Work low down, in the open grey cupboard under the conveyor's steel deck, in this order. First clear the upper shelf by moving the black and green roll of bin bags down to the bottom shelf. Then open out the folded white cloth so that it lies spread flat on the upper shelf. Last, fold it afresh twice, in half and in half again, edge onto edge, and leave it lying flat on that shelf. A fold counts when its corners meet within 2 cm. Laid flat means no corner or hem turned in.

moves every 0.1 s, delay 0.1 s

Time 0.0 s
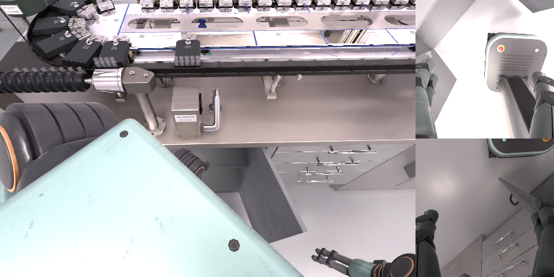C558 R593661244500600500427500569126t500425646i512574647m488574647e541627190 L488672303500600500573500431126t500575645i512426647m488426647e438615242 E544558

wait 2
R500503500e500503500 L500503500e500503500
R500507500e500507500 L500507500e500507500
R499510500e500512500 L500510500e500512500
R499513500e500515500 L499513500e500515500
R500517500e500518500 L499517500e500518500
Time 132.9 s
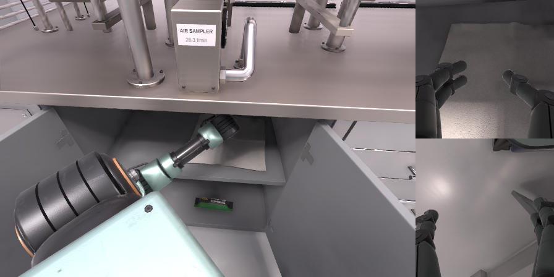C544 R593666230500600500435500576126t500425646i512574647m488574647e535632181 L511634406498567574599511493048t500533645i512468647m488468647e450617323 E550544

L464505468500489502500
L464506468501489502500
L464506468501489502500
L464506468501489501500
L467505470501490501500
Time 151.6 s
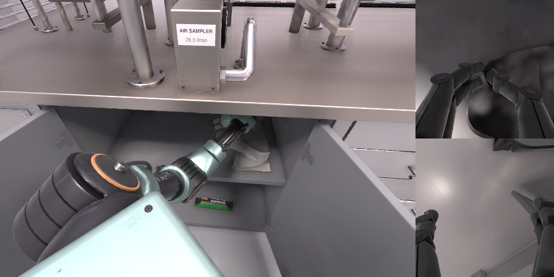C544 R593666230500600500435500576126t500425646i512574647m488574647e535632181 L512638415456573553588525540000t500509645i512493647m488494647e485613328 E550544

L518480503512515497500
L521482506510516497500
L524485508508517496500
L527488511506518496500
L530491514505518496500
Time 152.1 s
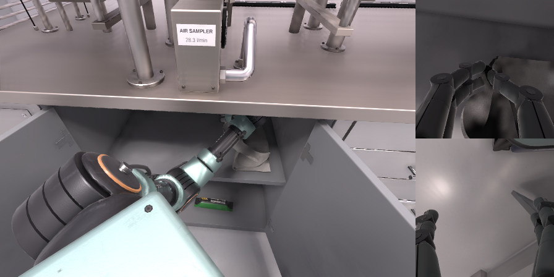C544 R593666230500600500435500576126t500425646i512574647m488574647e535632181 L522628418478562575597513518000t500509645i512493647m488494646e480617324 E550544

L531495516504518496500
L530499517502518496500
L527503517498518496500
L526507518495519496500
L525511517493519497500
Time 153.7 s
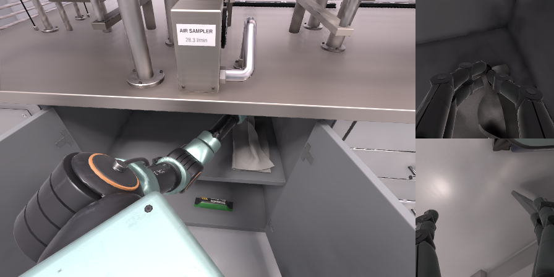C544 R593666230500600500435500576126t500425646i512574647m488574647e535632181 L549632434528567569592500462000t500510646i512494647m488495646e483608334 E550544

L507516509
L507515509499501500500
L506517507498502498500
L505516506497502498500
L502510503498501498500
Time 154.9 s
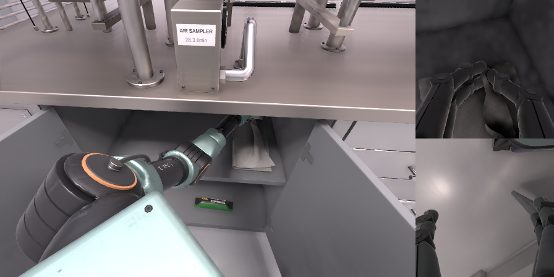C544 R593666230500600500435500576126t500425646i512574647m488574647e535632181 L554644439532569564591496458000t500510646i512494647m488495646e489603337 E550544

L506498497500502500500t500520500i500478500m500482500
L506498497t500523501i500475500m500478501
L505499498500502500500m500480501
L505498498t500507500i500492500m500488500
L505498497500501500500m500495500
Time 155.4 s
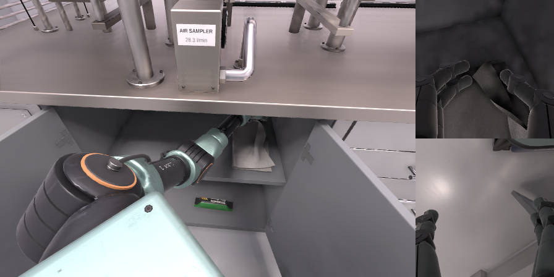C544 R593666230500600500435500576126t500425646i512574647m488574647e535632181 L556644438534570563590496456044t500532646i512470646m488472646e490603336 E550544

L505499497500501500500
L504499498500502500500
L504498498
L503491498
L502483498501500500500
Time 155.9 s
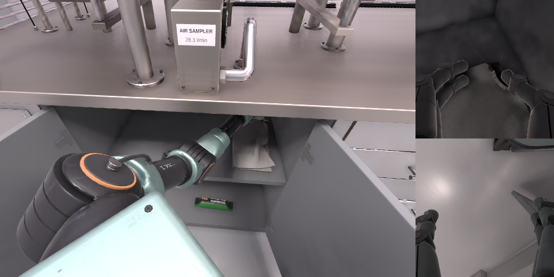C544 R593666230500600500435500576126t500425646i512574647m488574647e535632181 L559643437535570562589496454045t500532645i512469646m488470646e492602336 E550544

L500474496503501500500
L498471492505501500500
L496471485506501500500
L494475479505501500500
L490483470503501499500
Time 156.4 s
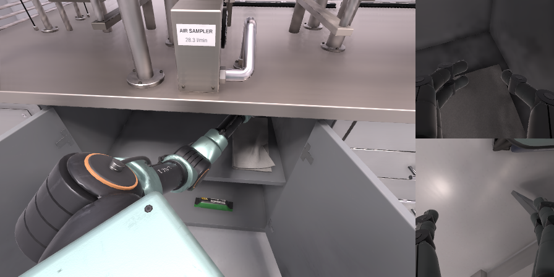C544 R593666230500600500435500576126t500425646i512574647m488574647e535632181 L558631433536565566588500452045t500532645i512469646m488470646e488606335 E550544

L487489462502500499500
L486493457
L487493455
L486494455501500500500
L486495456501500499500
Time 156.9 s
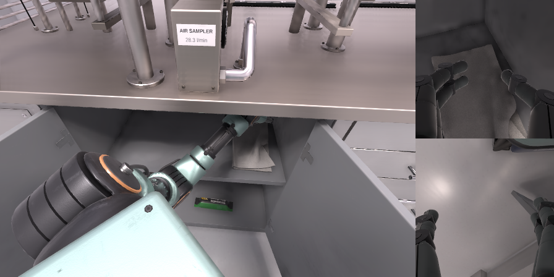C544 R593666230500600500435500576126t500425646i512574647m488574647e535632181 L552625412537563568588500452045t500532645i512469646m488470646e475617326 E550544

L486495455
L487494457
L491496473500500500500
hold
L500500499
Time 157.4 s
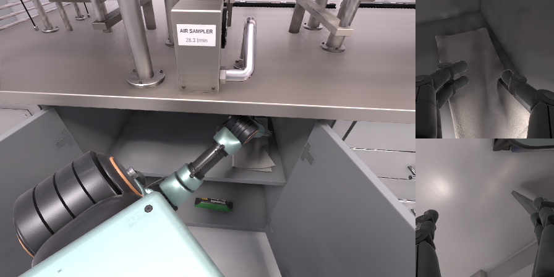C544 R593666230500600500435500576126t500425646i512574647m488574647e535632182 L546623394538562569588500452045t500532645i512469646m488470646e466624315 E550544

hold
L500500503
L498505520497497499500
L497510538494495498500
L496513548493494497500
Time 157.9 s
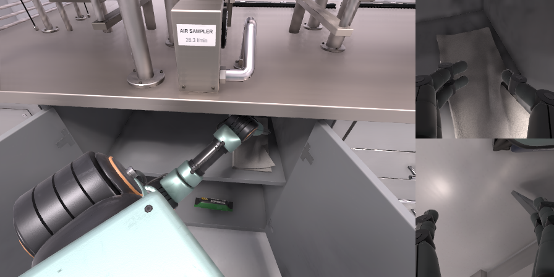C544 R593666230500600500435500576126t500425646i512574647m488574647e535632182 L546625400536564568589498455045t500532645i512469646m488470646e466623317 E550544

L495513549493493497500
L495513548493493498500
L496513548493493498500
L496514549493493497500
L496514545493494497500
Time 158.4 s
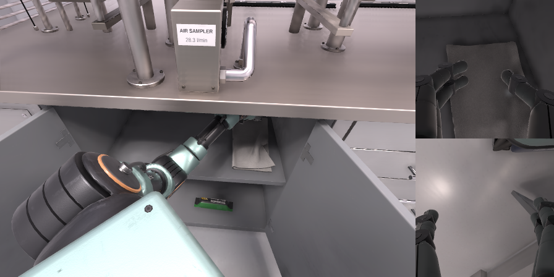C544 R593666230500600500435500576126t500425646i512574647m488574647e535632181 L543634428531572562594488468045t500532645i512469646m488470646e474610334 E550544

L498514528
L499514510499499500500
L495510500
L490504499
L487502500
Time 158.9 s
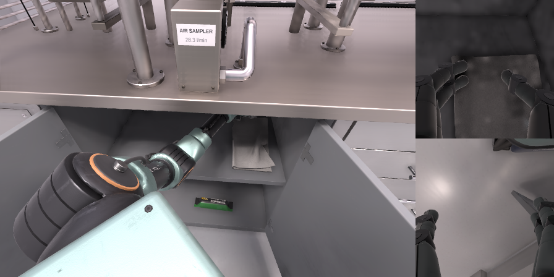C544 R593666230500600500435500576126t500425646i512574647m488574647e535632181 L541640435530574560595485471045t500532645i512469646m488470646e477607337 E550544

L488502501
L490504501
L492504500
L494504499
L496501500
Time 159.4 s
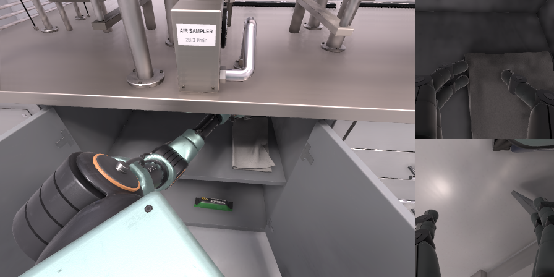C544 R593666230500600500435500576126t500425646i512574647m488574647e535632181 L536643436530574561595485471045t500532645i512469646m488470646e472608337 E550544

L498493500
L500484497
L502482481
L503486464
L503490454
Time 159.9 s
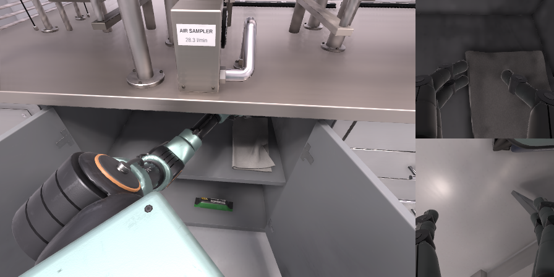C544 R593666230500600500435500576126t500425646i512574647m488574647e535632181 L536638431530574561595485471045t500532645i512469646m488470646e470608336 E550544

L503491454
L501495453
L501498452
L500500451
L500501451
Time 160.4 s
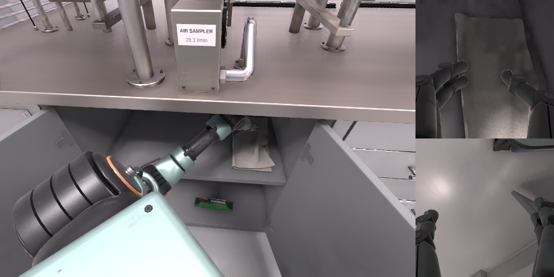C544 R593666230500600500435500576126t500425646i512574647m488574647e535632181 L537636407530573561595485471045t500532645i512469646m488470646e461617326 E550544

L500501451
L499501451
L499501451
L499502455
L500507470
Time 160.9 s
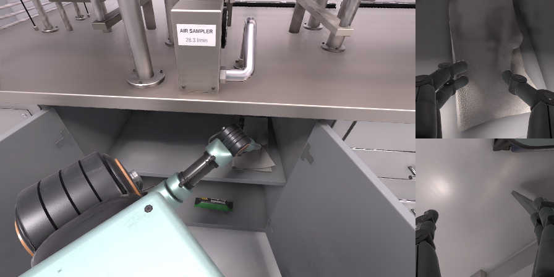C544 R593666230500600500435500576126t500425646i512574647m488574647e535632181 L537637381530574561595485471045t500532645i512469646m488470646e458626310 E550544

L499511489
L495509499
L490504501
L487502501
L488502501
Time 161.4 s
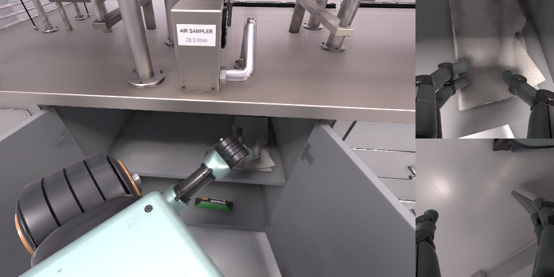C544 R593666230500600500435500576126t500425646i512574647m488574647e535632182 L534641377530574561595486471045t500532645i512469646m488470646e455628302 E550544

L490503501
L492504500
L494505500
L496502500
L498493500
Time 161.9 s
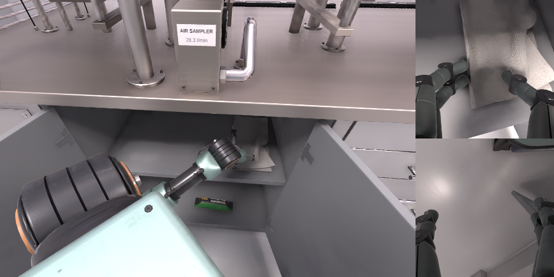C544 R593666230500600500435500576126t500425646i512574647m488574647e535632181 L530643377530574561595485471045t500532645i512469646m488470646e447626305 E550544

L501483501501500500500
L510477507504504501500
L519477514507508502500
L524476518509510503500
L524476519510511504500
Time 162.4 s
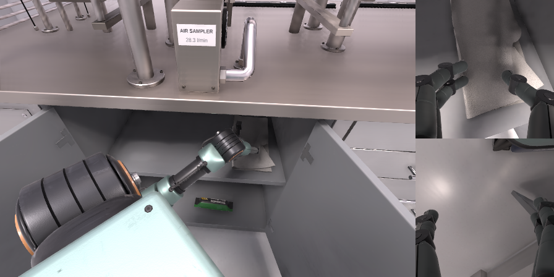C544 R593666230500600500435500576126t500425646i512574647m488574647e535632182 L535634381533570563593489464045t500532645i512469646m488470646e451625308 E550544

L523477519510511504500
L522478518509510503500
L515485511506507501500
hold
hold
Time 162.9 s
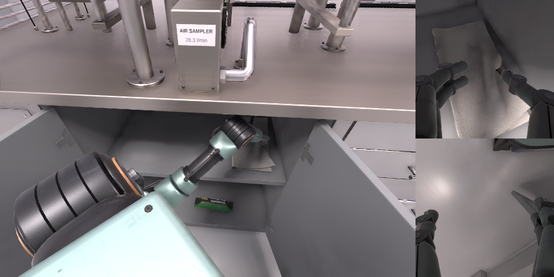C544 R593666230500600500435500576126t500425646i512574647m488574647e535632181 L545625389540563566586500449045t500532645i512469646m488470646e462625313 E550544

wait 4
L499499500
hold
hold
hold
L496508492496495499500
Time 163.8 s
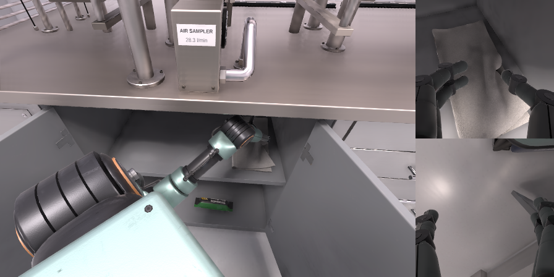C544 R593666230500600500435500576126t500425646i512574647m488574647e535632181 L544625389540563567586500449045t500532645i512469646m488470646e461624313 E550544

L492517484493491498500
L490521480491490497500
L490521480491490496500
L490521481491489496500
L491521482491490497500
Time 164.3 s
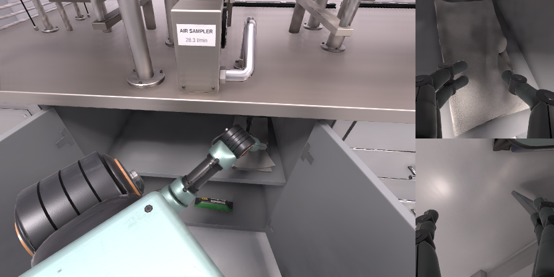C544 R593666230500600500435500576126t500425646i512574647m488574647e535632181 L541633382534569564592491461045t500532645i512469646m488470646e461627306 E550544

L494516488494494499500
L497512495
L498508499500499500500
L496506500
L492504501
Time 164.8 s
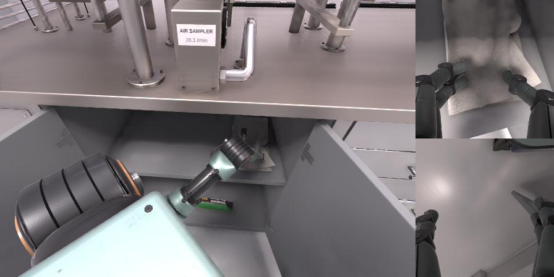C544 R593666230500600500435500576126t500425646i512574647m488574647e535632181 L538642377530574561595485472045t500532645i512469646m488470646e460629300 E550544

L488502501
L486500501
L486499501
L487500501
L489500501
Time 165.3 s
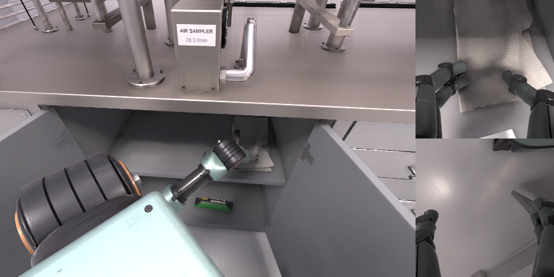C544 R593666230500600500435500576126t500425646i512574647m488574647e535632182 L532643378530574561595485472045t500532645i512469646m488470646e451627303 E550544

L492501500
L496498500
L499491499
L501482501501501500500
L510477507504504501500
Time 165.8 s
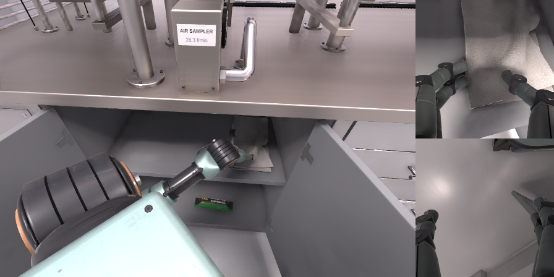C544 R593666230500600500435500576126t500425646i512574647m488574647e535632181 L529642378530574561595485472045t500532645i512469646m488470646e446625306 E550544

L519476514507508503500
L524477517509510504500
L524477517509511503500
L524476517510511503500
L523477517509510503500
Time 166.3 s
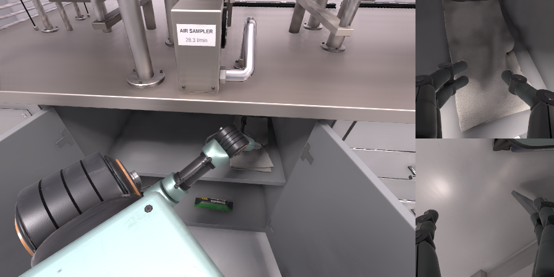C544 R593666230500600500435500576126t500425646i512574647m488574647e535632182 L538631385535568565591493458045t500532645i512469646m488470646e456625311 E550544

L515485510506507502500
hold
L500498500
hold
L501501498500500500500
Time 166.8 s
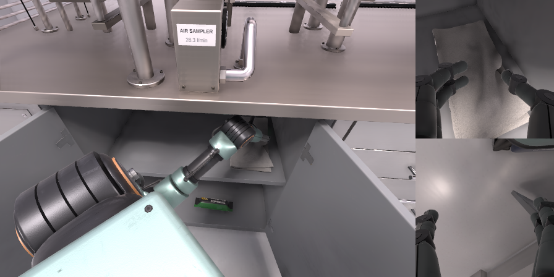C544 R593666230500600500435500576126t500425646i512574647m488574647e535632181 L544625389540563567586500449045t500532645i512469646m488470646e462625313 E550544

L508509491498504504500
L515518484497509509500
L520521481496511511500
L520522480496511512500
L521523479496512512500
